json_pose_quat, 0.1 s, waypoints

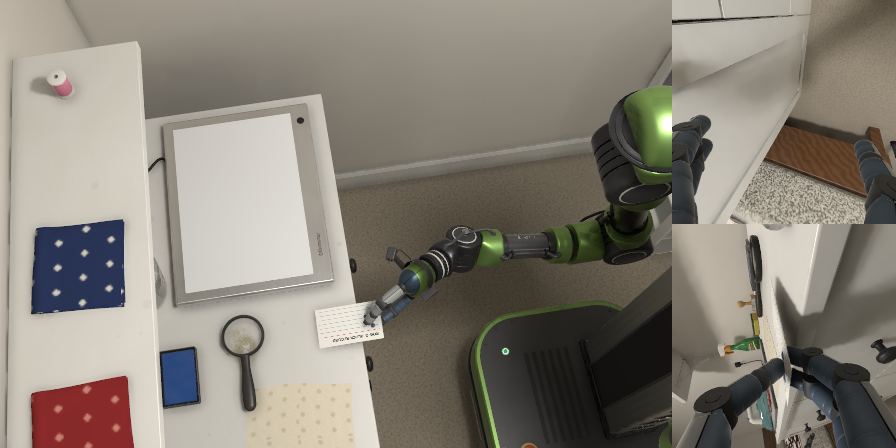R 531 -114 879, 83 48 -27, -23 -14 -96, 0, tips 0 -7 145, 12 7 146, -12 6 146. L 446 597 677, 33 34 -88, -94 6 -33, 126, tips 0 75 145, 12 -74 147, -12 -74 147. Camera 612 277 2332, -3 -38 -92, -99 15 -3
{"right": {"position": [0.531, -0.114, 0.879], "rotation": [0.523, -0.691, 0.397, -0.302], "gripper": 0.000, "thumb": [0.000, -0.007, 0.145], "index": [0.012, 0.007, 0.146], "middle": [-0.012, 0.006, 0.146]}, "left": {"position": [0.446, 0.597, 0.677], "rotation": [0.246, -0.685, 0.685, 0.004], "gripper": 0.126, "thumb": [0.000, 0.075, 0.145], "index": [0.012, -0.074, 0.147], "middle": [-0.012, -0.074, 0.147]}}

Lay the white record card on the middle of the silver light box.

{"right": {"position": [0.538, -0.122, 0.911], "rotation": [0.528, -0.686, 0.399, -0.303], "thumb": [0.000, 0.001, 0.142], "index": [0.012, 0.000, 0.144], "middle": [-0.012, 0.000, 0.144]}, "left": {"position": [0.445, 0.597, 0.677], "rotation": [0.247, -0.685, 0.685, 0.004]}}
